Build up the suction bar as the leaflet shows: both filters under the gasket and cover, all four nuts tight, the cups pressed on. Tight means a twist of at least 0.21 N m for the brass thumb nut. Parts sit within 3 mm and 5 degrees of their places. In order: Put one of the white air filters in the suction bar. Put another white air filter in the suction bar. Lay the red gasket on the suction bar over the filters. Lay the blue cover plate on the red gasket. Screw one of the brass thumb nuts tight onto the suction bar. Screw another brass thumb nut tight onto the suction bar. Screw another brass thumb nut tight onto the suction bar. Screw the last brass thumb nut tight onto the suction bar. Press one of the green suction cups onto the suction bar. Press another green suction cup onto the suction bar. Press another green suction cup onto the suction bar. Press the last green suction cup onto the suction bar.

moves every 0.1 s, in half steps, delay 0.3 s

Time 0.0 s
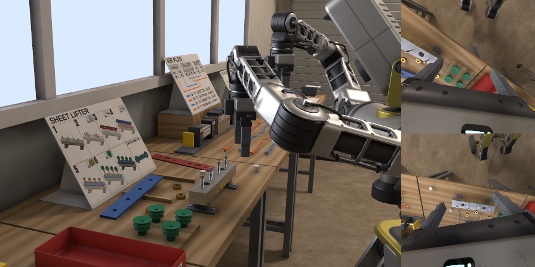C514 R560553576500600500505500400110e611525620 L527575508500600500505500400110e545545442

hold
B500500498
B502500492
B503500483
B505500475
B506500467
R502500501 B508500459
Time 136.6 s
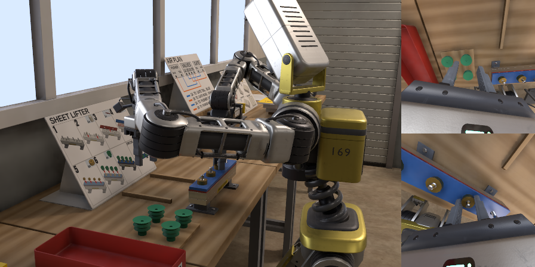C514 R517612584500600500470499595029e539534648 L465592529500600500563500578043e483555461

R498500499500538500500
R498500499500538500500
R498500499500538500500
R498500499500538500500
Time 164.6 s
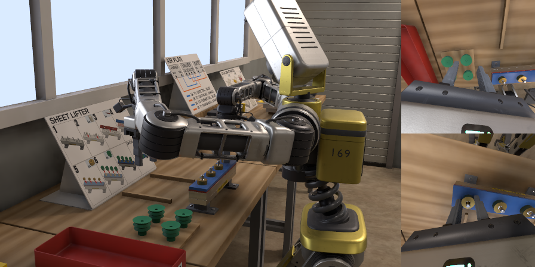C514 R523612602500600500496500400028e558557665 L465592529500600500563500578043e483555462

R500500500500614500500e502496501
R500500500500614500500e501496498
R500500500500614500500e501496498
R500500500500614500500e499496497
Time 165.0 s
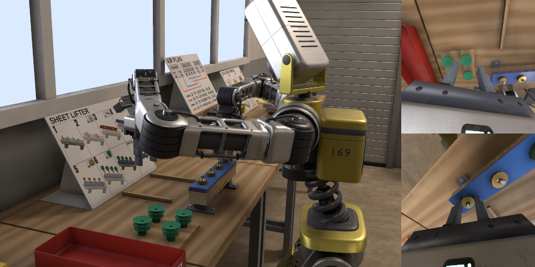C514 R523612602500600500421500439028e558556665 L465592529500600500563500578043e483555462

R498500499500614500500e498494499
R500500500500614500500
R500500500500614500500
R500500500500614500500
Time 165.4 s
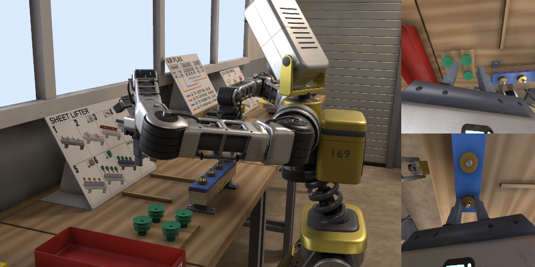C514 R523612602500600500402500521028e559555665 L465592529500600500563500578043e483555462

R500500500500614500500e497492496
R500500500500614500500e497490496
R500500500500614500500e497494496
R500500500500614500500e499494497
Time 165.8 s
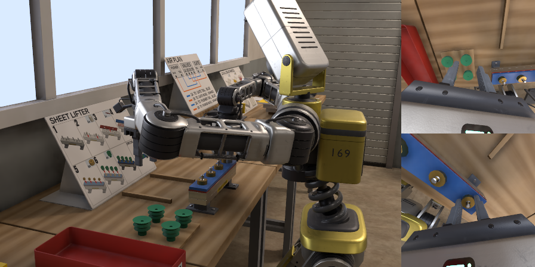C514 R523612602500600500453500588028e558555665 L465592529500600500563500578043e483555462

R500500500500614500500
R500500500500614500500
R500500500500614500500
R500500500500614500500e500492500
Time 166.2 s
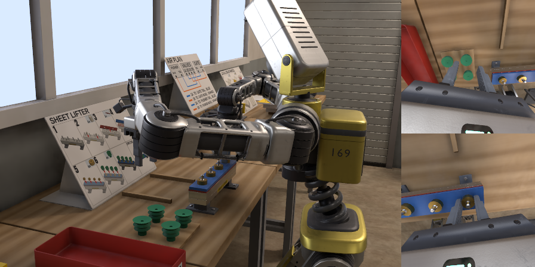C514 R523612602500600500527500596028e558553664 L465592529500600500563500578043e483555461

R500500500500614500500e501490498
R500500500500606500500e501494498
R500500500500566500500
R500500500500524500500
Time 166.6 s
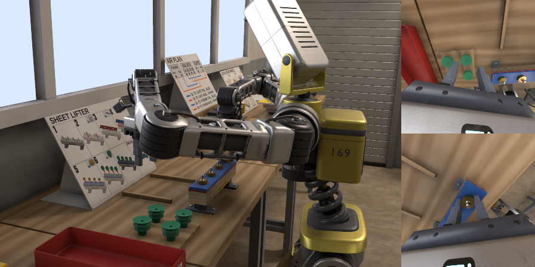C514 R523612602500600500591500541028e558552664 L465592529500600500563500578043e483555462

hold
hold
R500500500500500500515
hold
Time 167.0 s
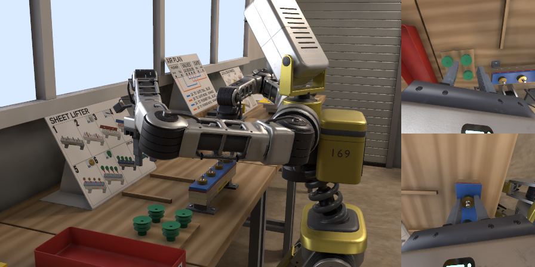C514 R523612602500600500600500490028e558552664 L465592529500600500563500578043e483555462

hold
hold
R500500500500492500500
R500500500500450500500
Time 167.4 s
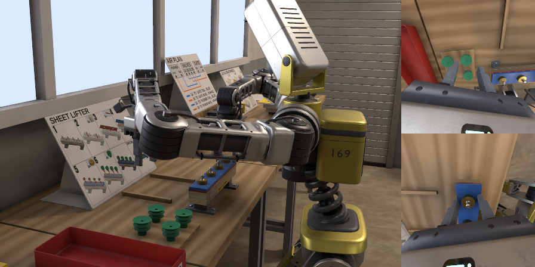C514 R523612602500600500600500490043e558552664 L465592529500600500563500578043e483555462

R500500500500408500500
R500500500500390500500e500502500
R500500500500386500500e498500499
R500500500500386500500e498502499
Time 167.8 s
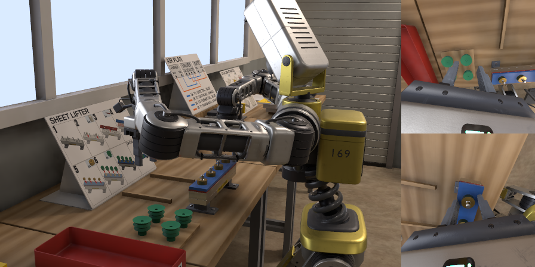C514 R523612602500600500599500516043e558552664 L465592529500600500563500578043e483555462

R500500500500386500500e500504500
R500500500500386500500e500506500
R499500502500386500500e500504500
R500500500500386500500
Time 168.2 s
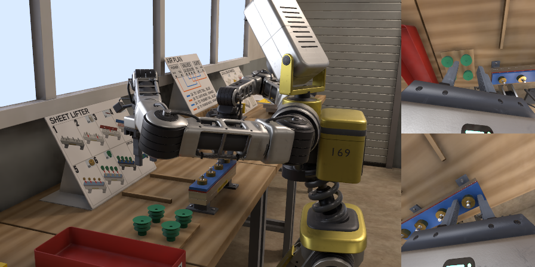C514 R523612601500600500551500586043e558553664 L465592529500600500563500578043e483555462

R500500500500386500500
R500500500500386500500
R500500500500386500500e502502501
R500500500500386500500e502500501
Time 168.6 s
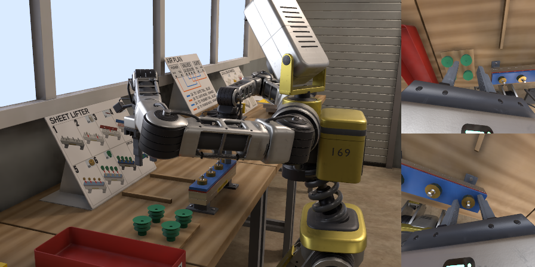C514 R523612602500600500467500594043e558554664 L465592529500600500563500578043e483555462

R500500500500386500500e502502501
R500500500500386500500e502504501
R500500500500386500500e502504501
R500500500500388500500e500504500
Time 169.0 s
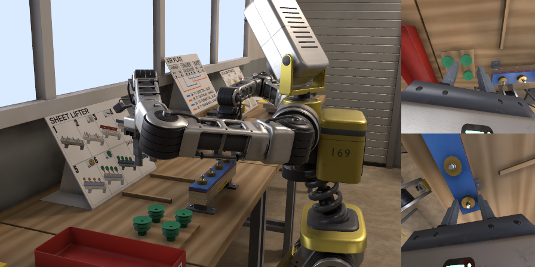C514 R523612602500600500411500545043e558555664 L465592529500600500563500578043e483555461

R500500500500388500500e500504500
R500500500500386500500e500504500
R500500500500386500500e500504500
R500500500500386500500e501504503
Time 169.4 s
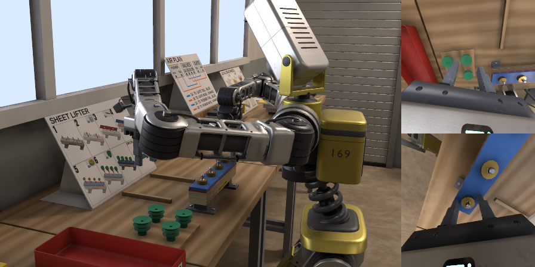C514 R523612602500600500412499452043e558556665 L465592529500600500563500578043e483555462

R500500500500386500500e499504502
R500500500500386500500e498504499
R500500500500394500473e498504499
R500500500500434500500
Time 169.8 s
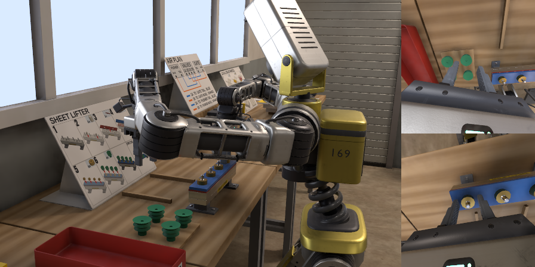C514 R523612602500600499470499405043e558557665 L465592529500600500563500578043e483555462

hold
hold
R500500500500500500500
hold
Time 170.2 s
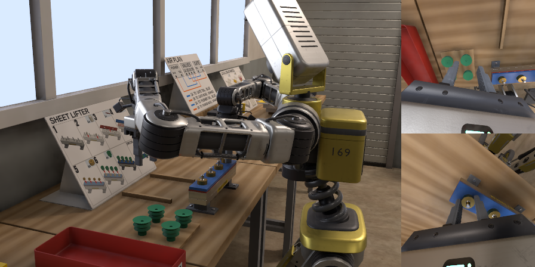C514 R523612602500600499541499409028e558557665 L465592529500600500563500578043e483555461

hold
R500500500500548500500
R500502500500598500500
R500502500500614500500e501494498
R500502500500616500500e501492498
R500502500500616500500e500496500
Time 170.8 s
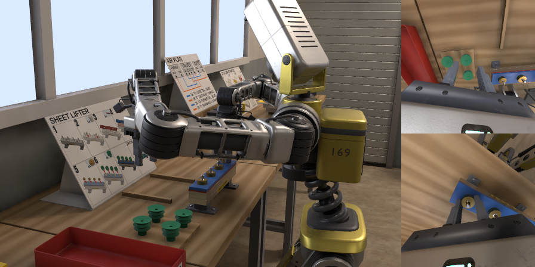C514 R523612602500600499537499407028e558557665 L465592529500600500563500578043e483555461

R500502500500616500500e498496499
R500502500500616500500e500496500
R500502500500614500500e500496500
R500502500500614500500e500496500
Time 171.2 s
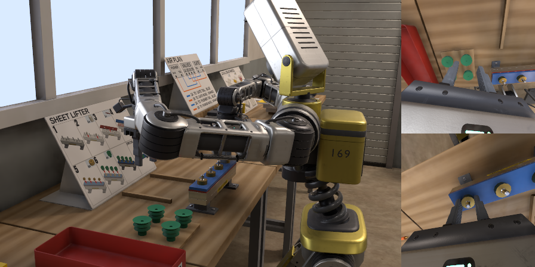C514 R523612602499600500443499417028e559556665 L465592529500600500563500578043e483555462

R500502500500616500500e500496500
R500502500500616500500e500498500
R499500502500616500500e500496500
R497502501500616500500e499496502
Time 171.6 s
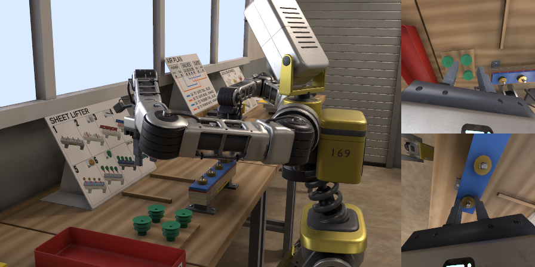C514 R523612602499600500400499491028e558555665 L465592529500600500563500578043e483555462

R497502501500616500500e498496499
R497502501500616500500e500496500
R497502501500610500500e500496500
R497500501499584502500
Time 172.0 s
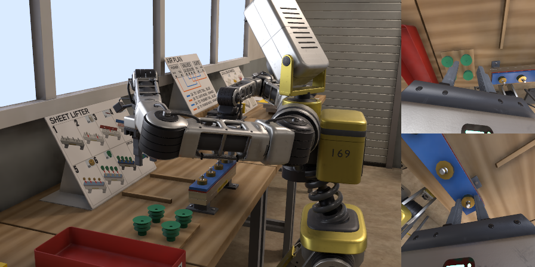C514 R523612602500600501423499563028e558555664 L465592529500600500563500578043e483555462

R497500501500556500500
R497500501500542500500
R497500501500540500500
R497500501502540501500
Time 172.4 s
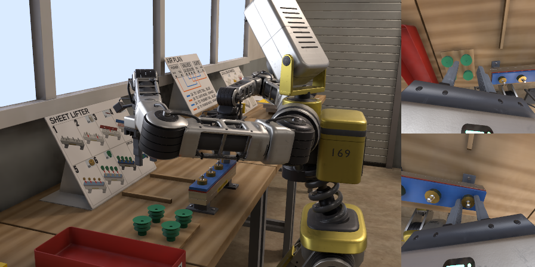C514 R523612602500600500500500600028e558554664 L465592529500600500563500578043e483555462

R499500502502538501500
R499500502500538500500
R497500501500540500500
R498500499502540501500
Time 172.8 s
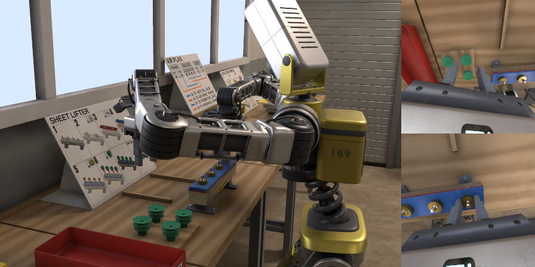C514 R523612602501600500532500595028e558554664 L466592529500600500563500578043e483555462

R500500500500500500500
hold
hold
hold
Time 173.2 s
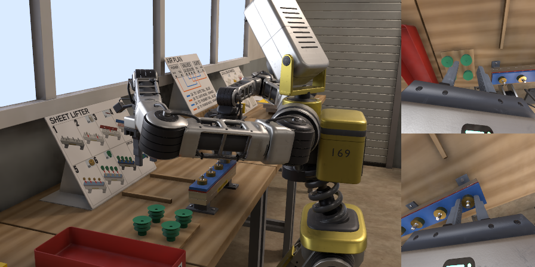C514 R523612602501600501558499582028e558554664 L465592529500600500563500578043e483555462

hold
R500500500500504500500
R500500500500538500500
R500500500500578500500
R500500500500596500500e503494499
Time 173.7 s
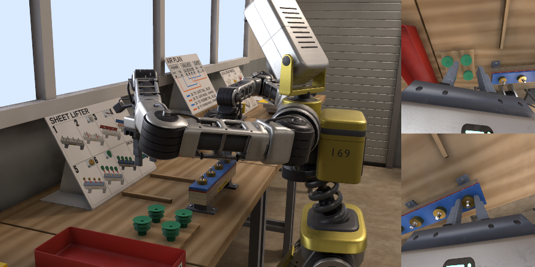C514 R523612602501600500552500585028e558554664 L465592529500600500563500578043e483555462

R500500500500592500500e503492499
R500500500500556500500
R500500500500520500500
hold
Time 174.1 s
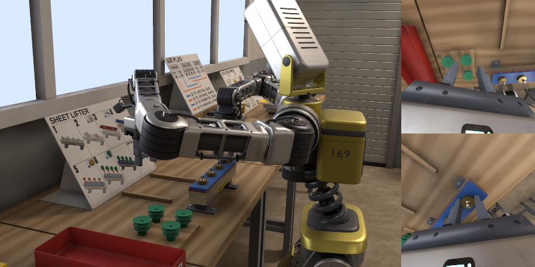C514 R523612602500600500590500544029e558554664 L465592529500600500563500578043e483555462

hold
R500500500500502500528
hold
hold
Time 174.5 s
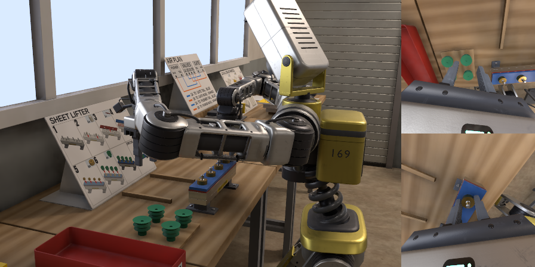C514 R523612601500600500595500530028e559553664 L465592529500600500563500578043e483555462

hold
R500500500501492498500
R500500500501452498500
R500498500500410500500
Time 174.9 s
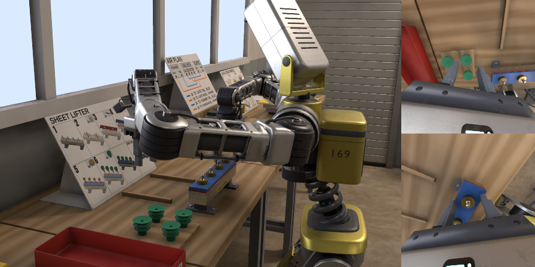C514 R523612601500600499596500529056e559553664 L465592529500600500563500578043e483555462

R500498500499390502500e502500501
R500498500500388500500
R499498502500388500500
R499500502500388500500
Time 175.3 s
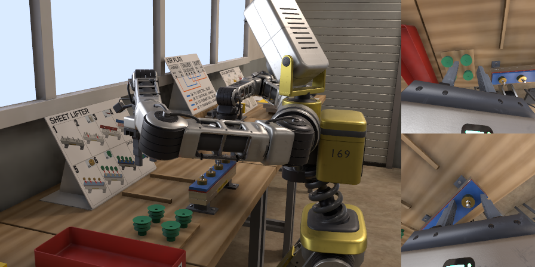C514 R523612602501600500572499569056e558554664 L465592529500600500563500578043e483555462

R500500500500388500500e500502500
R500498500500386500500e500498500
R500498500500386500500e500502500
R500500500500388500500e500504500
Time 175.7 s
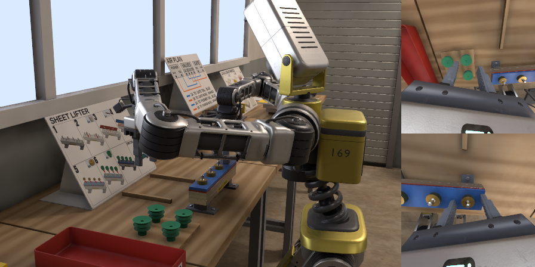C514 R523612602501600500506499600056e558555664 L465592529500600500563500578043e483555462

R500498500500388500500e500504500
R499496497500394500500e496502498
R496496487500426500500e483498494
R490494475500460500500e467494486
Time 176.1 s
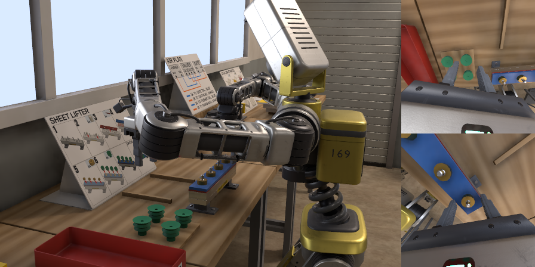C514 R523611602500600501421499561056e558555664 L465592529500600500563500578043e483555462

R486494462500470500500e453490479
R483498453500468500500
R482502451500466500500
R482508451498468499500
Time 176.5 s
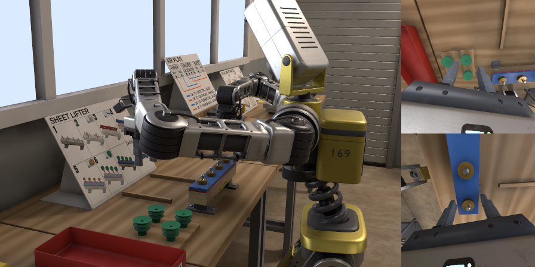C514 R521610598499600501401499515056e554555663 L465592529500600500563500578043e483555462

R485510459498472499500
R488510470500478500460
R493508483499488502500
hold
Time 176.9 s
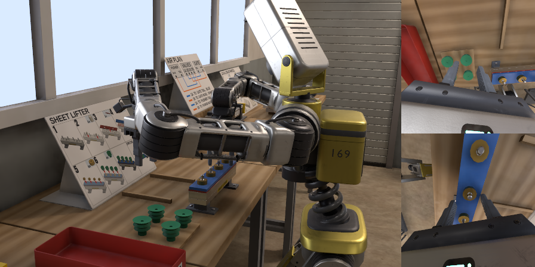C514 R517611587500600501400500490056e541554656 L465592529500600500563500578043e483555462

hold
R498500499500506500500
R498500499500540500500
R500500500500576500500
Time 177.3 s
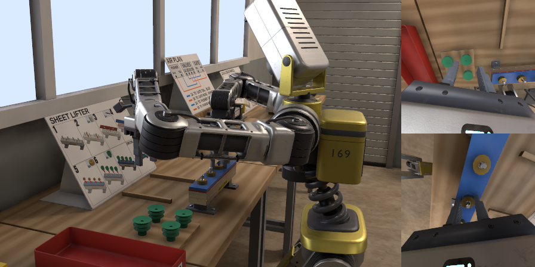C514 R516612584500600500402500482028e537554653 L466592529500600500563500578043e483555462

R500500500500592500500e501488498
R500500500500592500500e501486498
R500500500500592500500e501490498
R500500500500586500500
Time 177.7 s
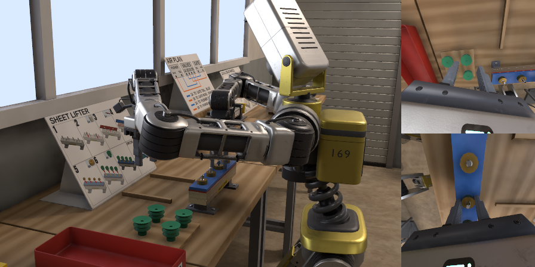C514 R516612584500600501401500510029e536554653 L465592529500600500563500578043e483555462

R500500500502554501500
hold
R502500501500504500500
hold
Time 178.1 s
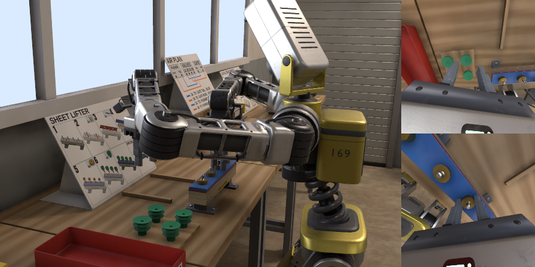C514 R516612584500600501433500574028e537552653 L465592529500600500563500578043e483555462

R502500501500502500528 L503500499
L512500486
R501500498500498500500 L524500470
R496496487500478500500 L538500447
R488492474500456500500 L545500433
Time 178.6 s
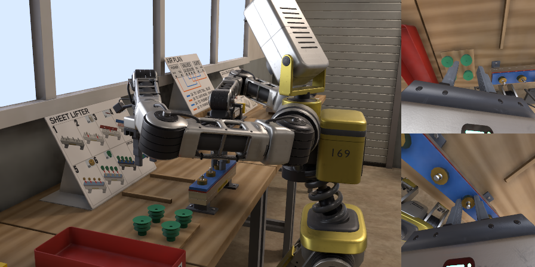C514 R516612584500600501435500576028e536552653 L465592529500600500563500578043e483555461

R486490462500436500500 L538500441
R485492454498424499500 L527500460
R481498453498418499500e462500461 L513500479
R481504453498420499500e462502459 L504502493
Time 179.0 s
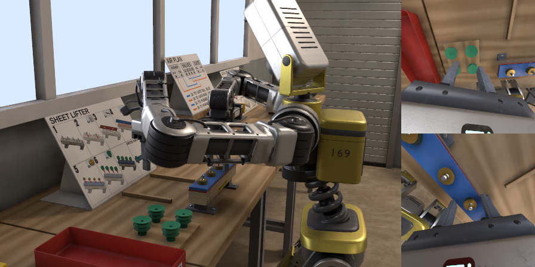C514 R515611581500600501423500564056e534551650 L473592518500600500563500578043e488557450

R485508459500432500500
R491510469499446502460 L500500500
R495506484497470501500
R498502495
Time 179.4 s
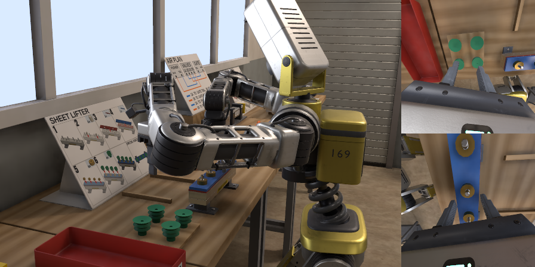C514 R512611572501600500401500517056e525552641 L477592513500600500563500578043e491557445

hold
R501500498500506500500
R501500498500538500500
R500500500500574500500
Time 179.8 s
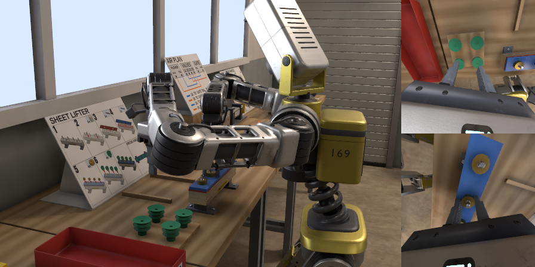C514 R510612567500600500401500484028e522553638 L477592513500600500563500578043e491557445

R499502502500590500500
R499502502500594500500
R500500500500592500500e501484498
R500500500500586500500e501484498
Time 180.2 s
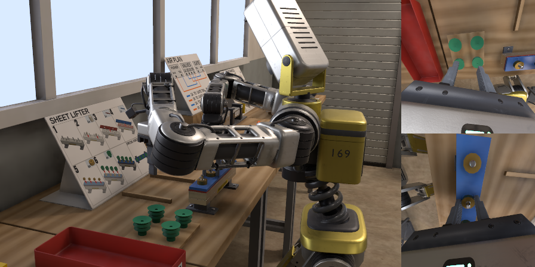C514 R510612566500600500400500504028e522553638 L477592513500600500563500578043e491557445

R500500500500554500500e501492498
R500500500500520500500
hold
hold
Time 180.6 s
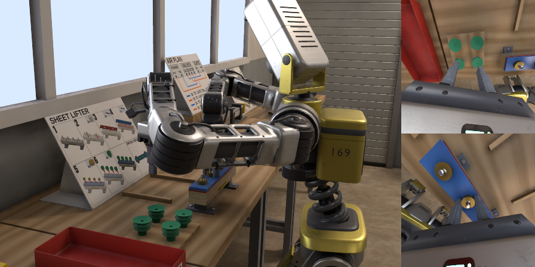C514 R510612567500600500425500566029e522550638 L477592513500600500563500578043e491557445

R500500500500500500527 L480500490500486500500
R499500497500496500500 L460498482500468500500
R496496487500478500500 L444498474500446500500
R490492475500456500500 L435498470500434500500
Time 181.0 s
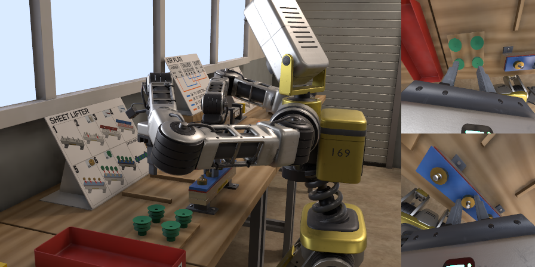C514 R510612567500600500437500578029e522550638 L477592513500600500563500578043e491557445

R486492462500436500500 L440500472500446500500e504492497
R483494453500422500500 L453500479499468502500e503492499
R482498451500416500500 L475500487499486502500
R481502453500418500500 L493500496
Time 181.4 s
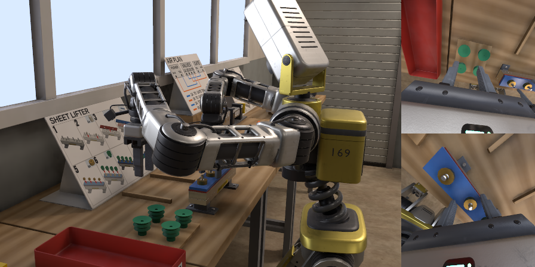C514 R509611564500600500424500565056e520550635 L465591507501600500530500595043e492557444

R484506461500430500500e479504461
R488508470500446500460
R496508482500470500500
R498504495
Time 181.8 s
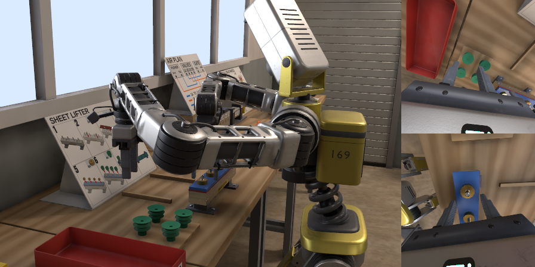C514 R505611553500600500400500510056e514553625 L459592504500600500515500599043e492557444

hold
R498500499499506502500
R498500499499538502500
R498500499499576502500
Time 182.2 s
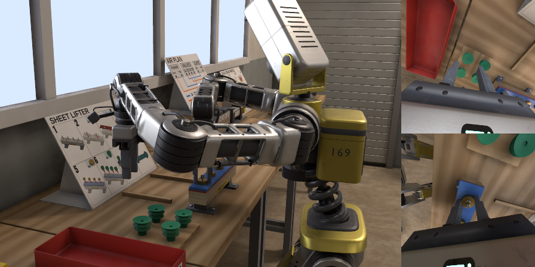C514 R503612549501600500401501484028e512553620 L459592505500600500516500599043e492556444

R497500501500594500500
R499500502500594500500
R499500502499592502500
R500500500499588502500
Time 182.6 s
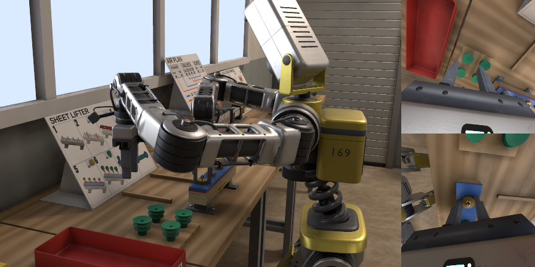C514 R503612549500600500401500511029e512552620 L459592504500600500516500599043e492556444

R500498500500556500500
hold
hold
hold
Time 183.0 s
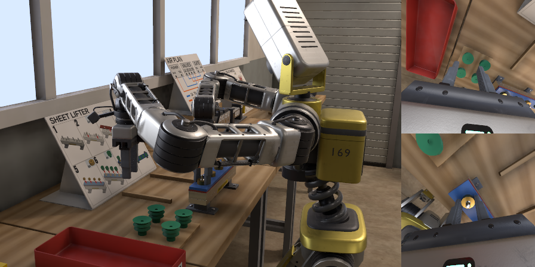C514 R503612549500600499431500572029e513551620 L459592505500600500516500599043e492556444

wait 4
R500498500500514500500
R500498500500526500500
R500498500500532500500
R499498502500532500500e503488499
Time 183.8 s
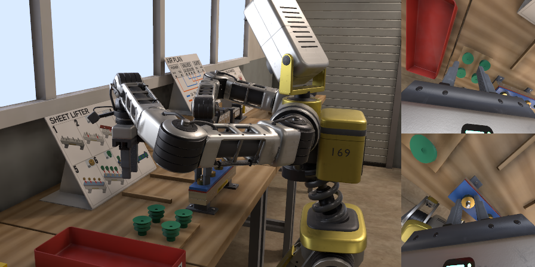C514 R503612549500600500437500578028e513550620 L459592505500600500516500599043e492556444

R499498502500522500500
hold
hold
R499498502500502500514
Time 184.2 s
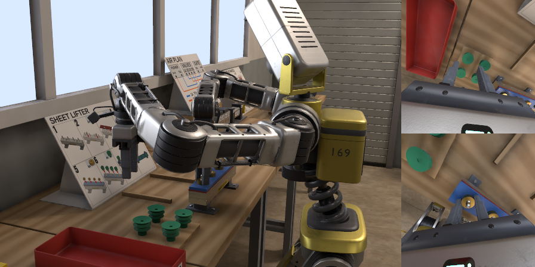C514 R503612549500600500454500589029e513549620 L459592505500600500516500599043e492556444

hold
R500500500
hold
hold
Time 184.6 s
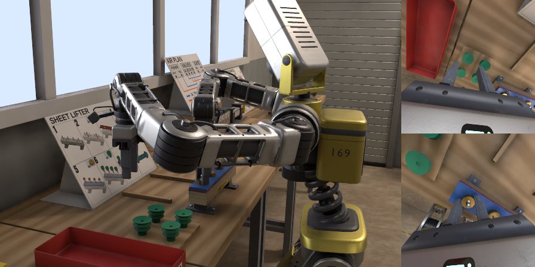C514 R503612549500600500457500590029e513549620 L459592504500600500516500599043e492556444

R500500500
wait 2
R491484491500498500500 L512500481
R475472479500496500525 L528500458
R447478453500494500500 L548498430
R420494433500492500500 L563498411
